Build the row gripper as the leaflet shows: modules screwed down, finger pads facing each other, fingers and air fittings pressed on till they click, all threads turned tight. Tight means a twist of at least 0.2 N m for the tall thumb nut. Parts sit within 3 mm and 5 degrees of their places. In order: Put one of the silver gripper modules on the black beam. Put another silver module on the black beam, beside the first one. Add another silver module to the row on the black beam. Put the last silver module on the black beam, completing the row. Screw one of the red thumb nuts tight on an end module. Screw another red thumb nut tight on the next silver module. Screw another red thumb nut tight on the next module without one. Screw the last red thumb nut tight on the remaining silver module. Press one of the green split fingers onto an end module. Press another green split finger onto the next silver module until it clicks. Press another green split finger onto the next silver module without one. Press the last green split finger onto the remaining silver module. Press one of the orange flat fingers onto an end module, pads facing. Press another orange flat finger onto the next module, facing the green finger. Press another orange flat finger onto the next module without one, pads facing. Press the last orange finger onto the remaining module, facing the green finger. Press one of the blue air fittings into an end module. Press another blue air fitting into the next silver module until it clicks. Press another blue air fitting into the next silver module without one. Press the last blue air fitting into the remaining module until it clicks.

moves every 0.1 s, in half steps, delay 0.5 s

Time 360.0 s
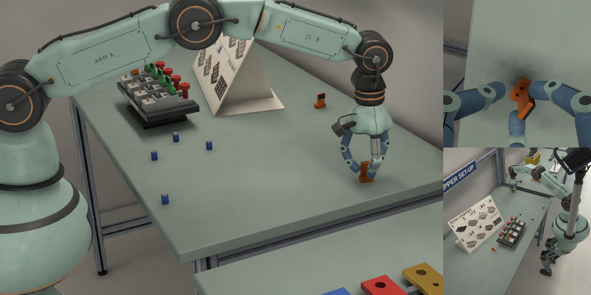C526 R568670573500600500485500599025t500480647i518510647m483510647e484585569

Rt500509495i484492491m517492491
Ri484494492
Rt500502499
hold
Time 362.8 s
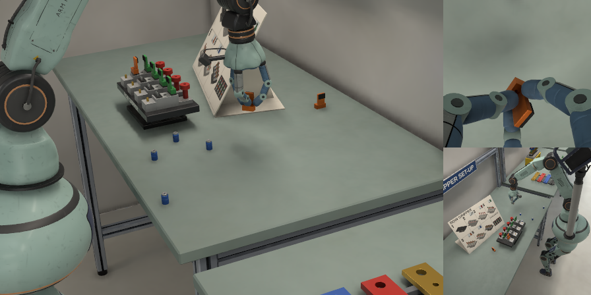C526 R503648629506600502547495588012t500493641i517504645m484503645e439536589

R416474574504524499500
R415474573506522500500
R416474571504522502500
R419476572504524502500
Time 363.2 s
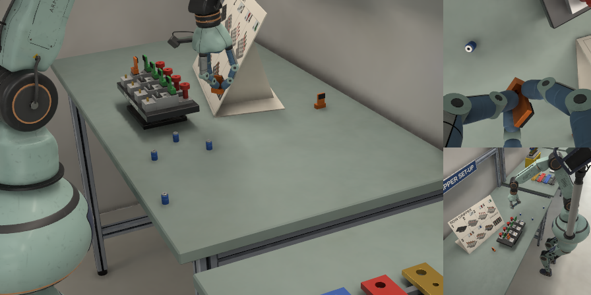C526 R485642645507600503561493579011t500493641i517504645m484503645e430532591

R418476573504524502500
R418476573503522500500
R419484572504522499500
R424500568506522500500
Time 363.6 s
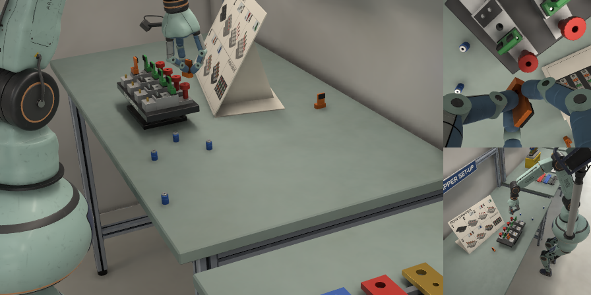C526 R467636660509600504574491567011t500493641i517504645m484503645e423531593

R436528554504518502500
R457550538503512500500
R478554520503506500500
R493546507501502501500
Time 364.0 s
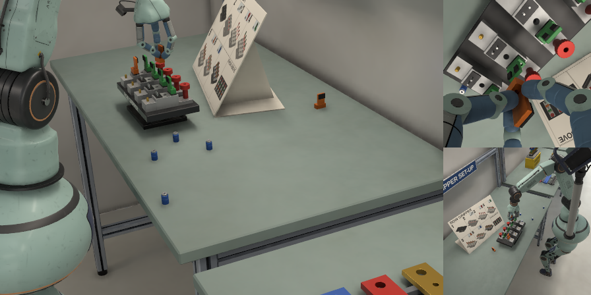C526 R449632676511599505584488553011t500493641i517504645m484503645e418532599

R499526501
R500508500
hold
hold
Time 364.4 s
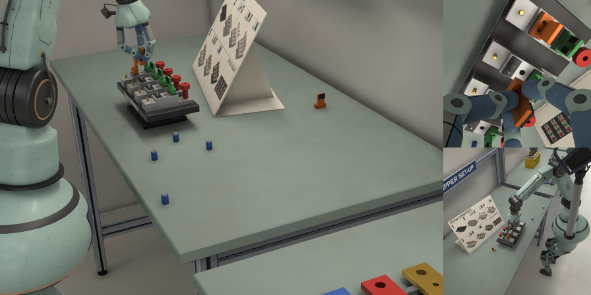C526 R439640685512599505589487544011t500493641i517504645m484503645e416535608

hold
R500504500
R500508500503500500500
R501510499
R501510499
